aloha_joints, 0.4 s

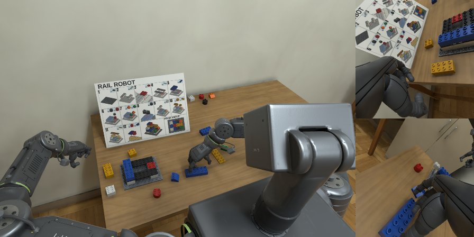R joints 76 47 -89 111 100 -52 -38, 426 -66 54, 0 3 -100, -7 100 3, 65, tips 13 -17 100, 17 78 105, 3 42 105, -11 46 102, -23 46 92. L joints 95 64 -106 76 123 -53 -51, 573 364 99, 0 0 -100, -64 77 0, 16, tips 14 -20 91, 14 -59 92, 5 -37 63, -8 -34 55, -18 -33 50. Torso joints 637. Base. Camera -58 247 789, 70 -31 -64, -37 -93 4
[1.667, 1.114, -1.845, 1.323, 2.151, -0.929, -0.884, 0.19, 0.014, -0.020, 0.091, 0.014, -0.059, 0.092, 0.005, -0.037, 0.063, -0.008, -0.034, 0.055, -0.018, -0.033, 0.050, 1.324, 0.825, -1.554, 1.943, 1.751, -0.911, -0.671, 0.80, 0.013, -0.017, 0.100, 0.017, 0.078, 0.105, 0.003, 0.042, 0.105, -0.011, 0.046, 0.102, -0.023, 0.046, 0.092, 0.637, 0.000, 0.000, 0.000]

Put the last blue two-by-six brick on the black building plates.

[1.667, 1.114, -1.845, 1.323, 2.152, -0.929, -0.884, 0.19, 0.014, -0.019, 0.091, 0.014, -0.059, 0.091, 0.005, -0.037, 0.063, -0.008, -0.034, 0.056, -0.018, -0.033, 0.051, 1.324, 0.825, -1.554, 1.942, 1.751, -0.911, -0.671, 0.67, 0.013, -0.010, 0.104, 0.017, 0.071, 0.105, 0.003, 0.042, 0.105, -0.011, 0.043, 0.102, -0.023, 0.044, 0.092, 0.637, 0.000, 0.000, 0.000]
